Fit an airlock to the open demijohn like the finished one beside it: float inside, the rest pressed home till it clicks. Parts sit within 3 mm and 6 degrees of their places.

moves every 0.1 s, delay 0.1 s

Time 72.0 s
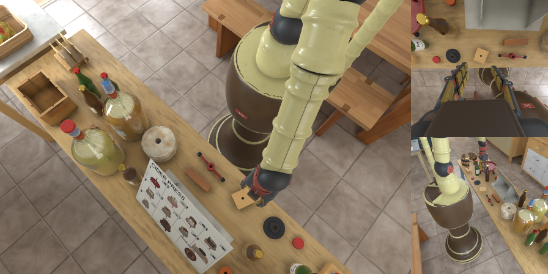C568 R541725285499600501426499567062e552572346

R545520469
R546521469
R545521469
R544520469
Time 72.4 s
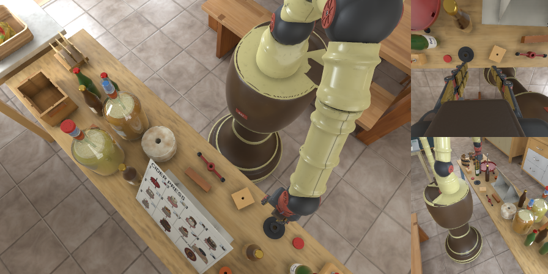C568 R559734272499600501426499567062e561581334

R544520469
R545521469
R544524469
R541527470
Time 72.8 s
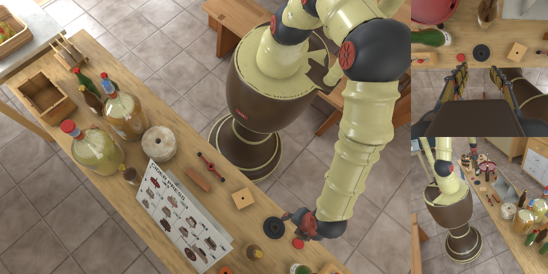C568 R577743259499600501426499567062e571592324

R536534473
R530541477
R522543484
R515540490
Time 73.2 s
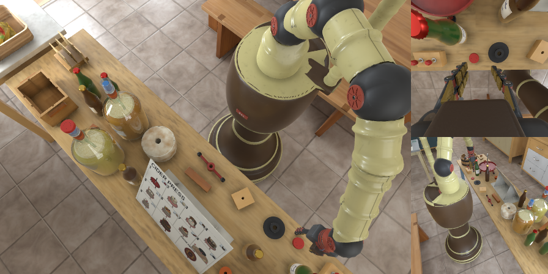C568 R590759249499600501426499567062e579608314

R508534494
R504529496
R502517498
hold
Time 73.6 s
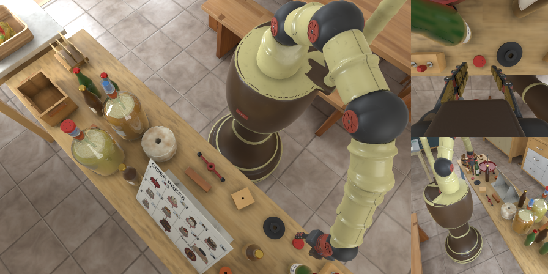C568 R593772247500600501426499567062e581618310

hold
hold
hold
hold
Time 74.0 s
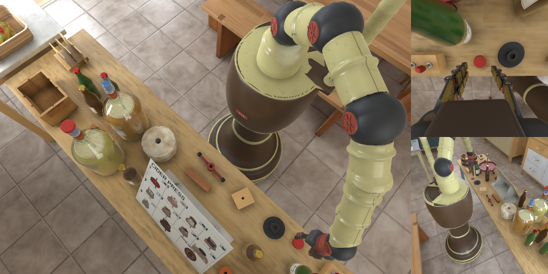C568 R593772247500600500426500567062e581618310

hold
R498498501
hold
hold
hold
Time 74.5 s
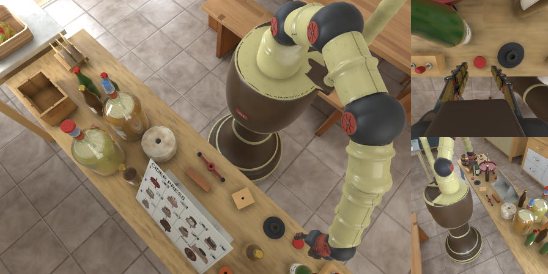C568 R592772247500600500426500567062e580618310

R500504501
R501509501
hold
hold
R500497501
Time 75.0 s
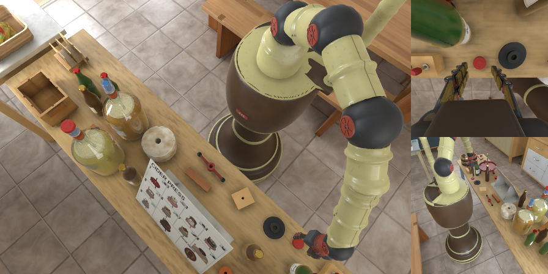C568 R593775247500600500426500567062e581621309

hold
hold
hold
R499503501500500500496
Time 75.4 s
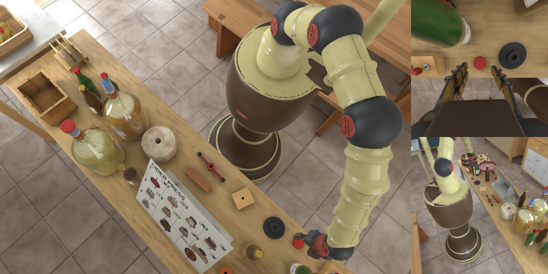C568 R592775247500600500426500567062e581621309

R499509501
R499517502
R499522502499500500506
R499524502
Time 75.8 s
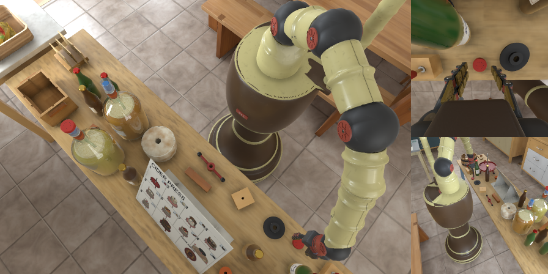C568 R592781247500600500426500567060e581626308

R499522502
R499517502
R499511502
R500505501
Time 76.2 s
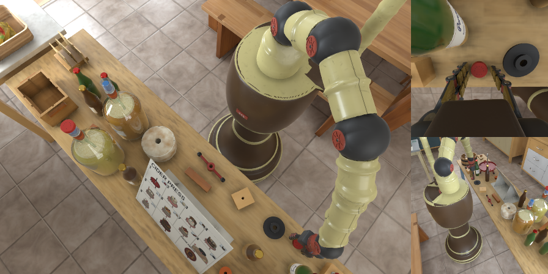C568 R592790247500600500426500567058e581633306

hold
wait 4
R500498501500500500460
R500497501500500500460
R500497501500500500460
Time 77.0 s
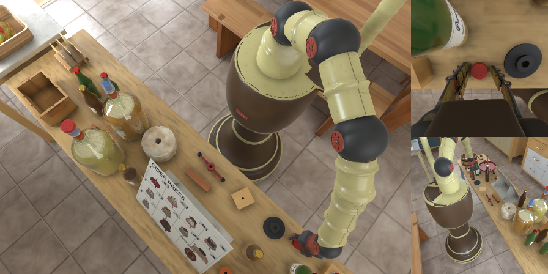C568 R592790247500600500426500567058e581634306

hold
hold
R500498501500500500460
R500498501500500500460
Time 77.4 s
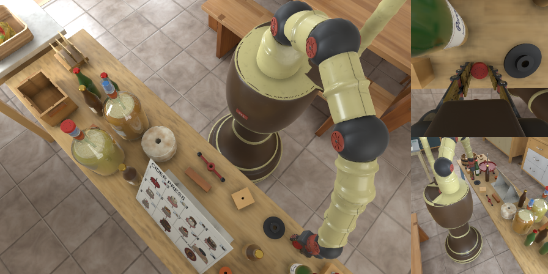C568 R592790247500600500426500567045e581633306

R500498501500500500490
R500498502500500500490
R500498502500500500490
hold
hold
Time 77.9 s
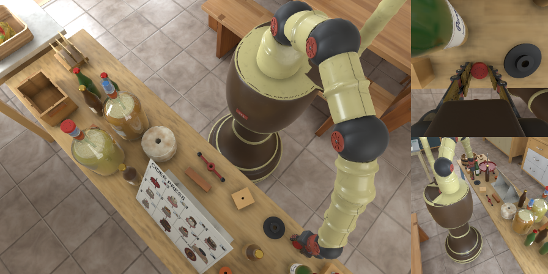C568 R592790247500600500426500567044e581633306

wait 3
R500493501
R499486501
R499476501
R498470503
R497463505
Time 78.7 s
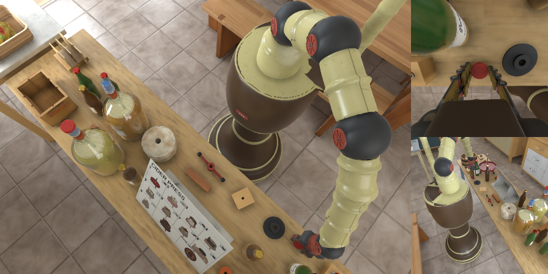C568 R592784247500600500426500567044e581627308

R494458507
R489451510
R483449515
R476452520
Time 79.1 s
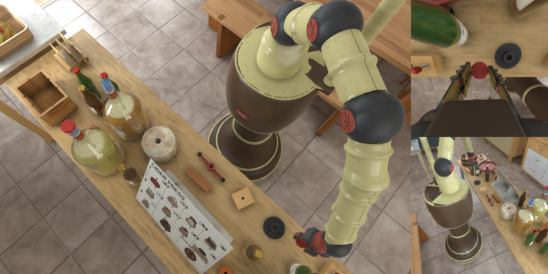C568 R588767250500600499426501567044e577610314

R470457525
R464463528
R461467530
R459469531
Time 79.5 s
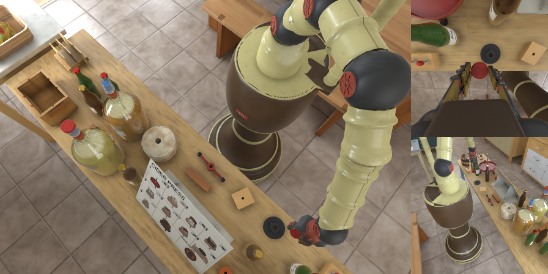C568 R576750260501600499426501567044e569594323

R459469532
R460469532
R460469532
R460469533
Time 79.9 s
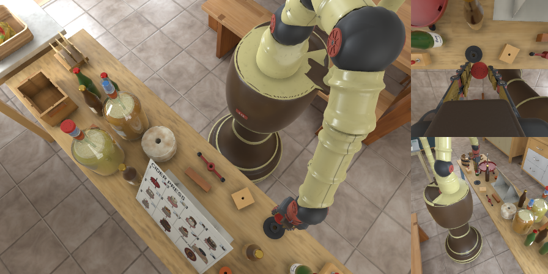C568 R560738272501600499426501567044e560581335

R460469534
R460469534
R460468533
R460469532
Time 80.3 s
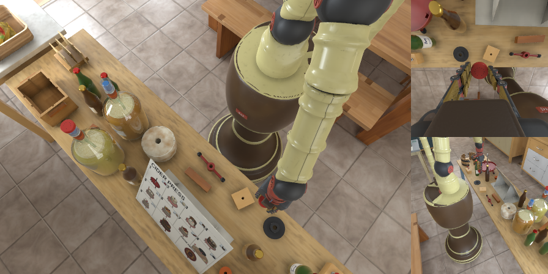C568 R544726285501600499426501567044e552570349

R460471531
R459473531
R458474532
R456475532
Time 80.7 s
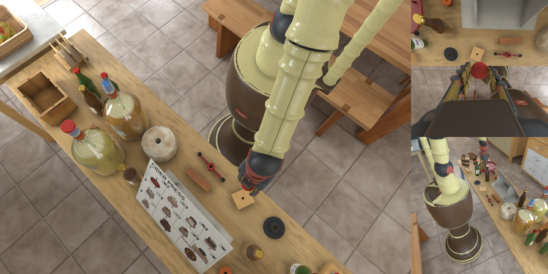C568 R528715298501600499426501567044e547563362

R454476533
R453478533
R453480534
R454482535
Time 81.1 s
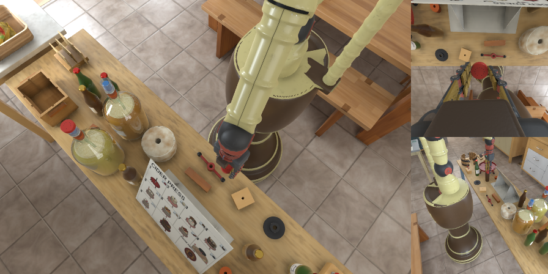C568 R510706311501600499426501567044e543558373

R455482535
R454482534
R453483534
R452483534
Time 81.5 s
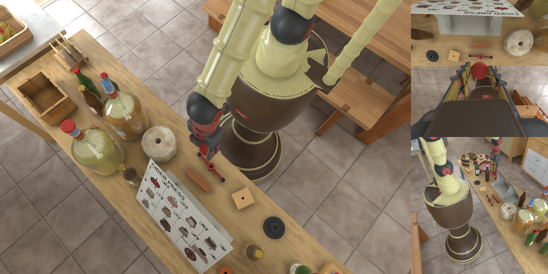C568 R492700324501600499426501567044e539556381

R453483534
R453482534
R454481534
R453480533
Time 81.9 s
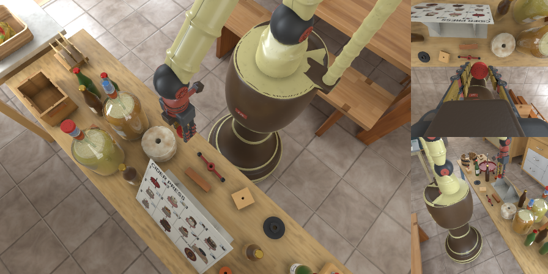C568 R473693338501600499426501567044e535555387

R454481534
R454481534
R455481534
R454482534
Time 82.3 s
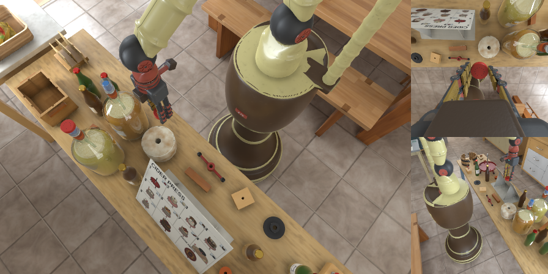C568 R455686351501600499426501567044e529555390

R453483534
R453487533
R451491532
R450496532
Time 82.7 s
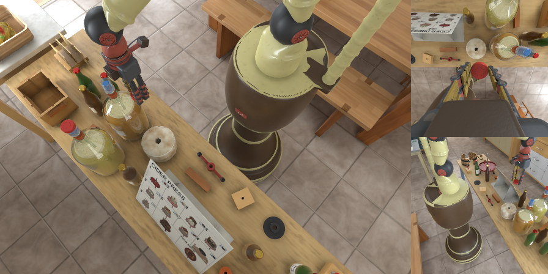C568 R438680363501600499426501567044e522556393

R451501531
R456505528
R464508524
R478505514
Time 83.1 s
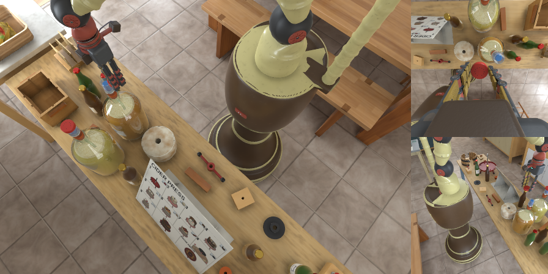C568 R417681376501600499426501567044e506563396

hold
hold
hold
hold
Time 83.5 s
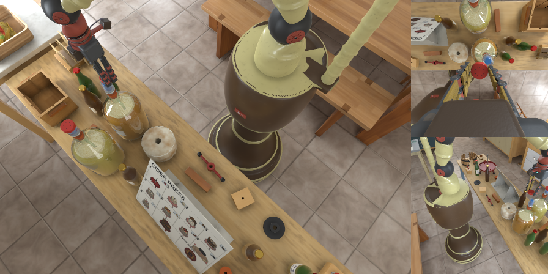C568 R413682379500600500426500567044e505564396

hold
R500499501
R501499500
hold
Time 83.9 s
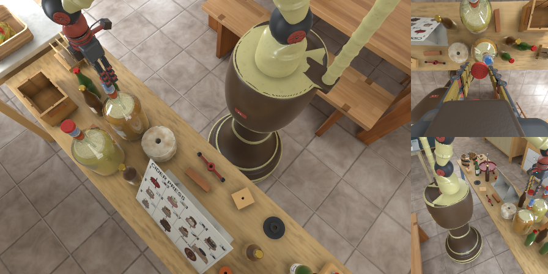C568 R412683379500600500426500567044e504564396

hold
hold
hold
hold
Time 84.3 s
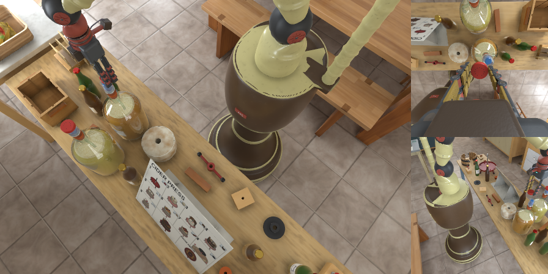C568 R413683378500600500426500567044e504564396

R492503506
R483506510
R481507512
R487504509
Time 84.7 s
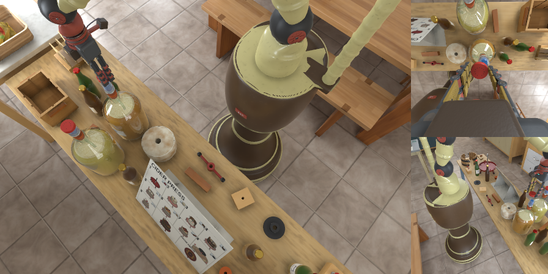C568 R407685382501600500426501567044e499568397

R496501505
hold
hold
hold
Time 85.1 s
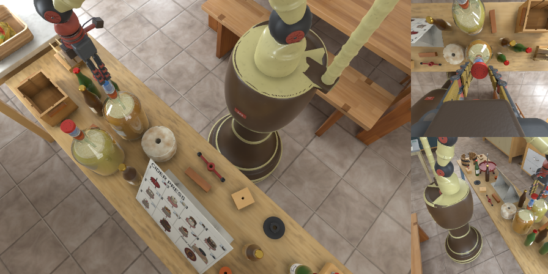C568 R406686383500600500426500567044e498568397

hold
hold
hold
R503497500
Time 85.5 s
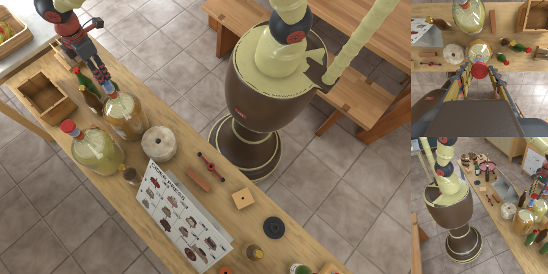C568 R405686383500600500426500567044e498568397

hold
hold
hold
hold
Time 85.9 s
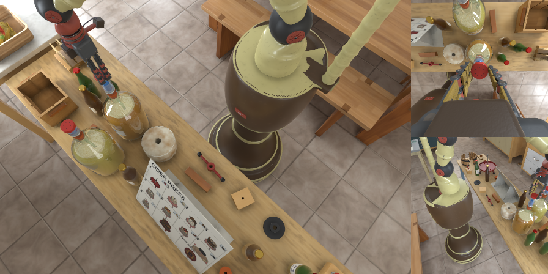C568 R406686383500600500426500567044e498568397

R501501500
R502504499
R503507499
R503509498
R502510499
